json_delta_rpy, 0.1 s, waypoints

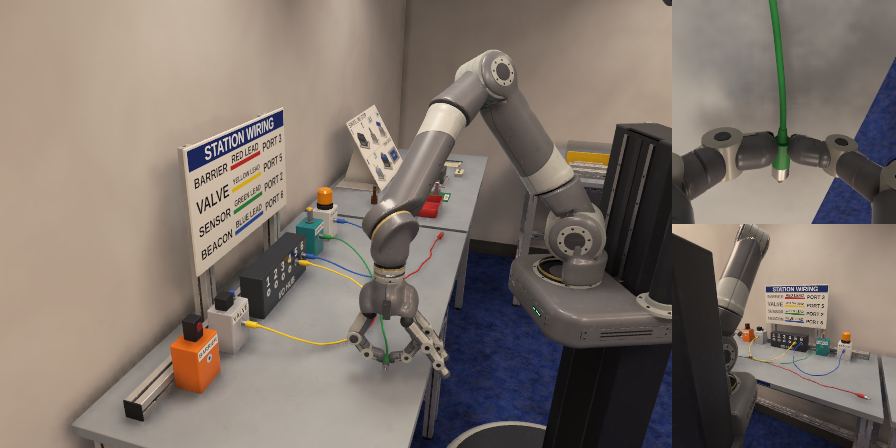R 506 171 41, 0 11 -99, -97 25 3, 6, tips 0 -17 156, 30 111 168, 0 12 159, -30 110 168. Base. Camera 694 1021 699, -9 -92 -39, -100 10 1

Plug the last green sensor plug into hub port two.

{"arm": {"position": {"x": 0.9, "y": 0.5, "z": 5.7}, "rotation": {"roll": 0.0, "pitch": 0.4, "yaw": -0.5}, "grip": 0.00, "thumb": {"thumb_x": 0.0, "thumb_y": 13.0, "thumb_z": -7.4}, "index": {"index_x": 0.0, "index_y": -5.7, "index_z": 3.3}, "middle": {"middle_x": 0.0, "middle_y": -21.4, "middle_z": -13.0}, "ring": {"ring_x": 0.0, "ring_y": -5.7, "ring_z": 3.4}}, "base": {"forward": 0.3, "left": 0.0, "turn_left": 0.0}}
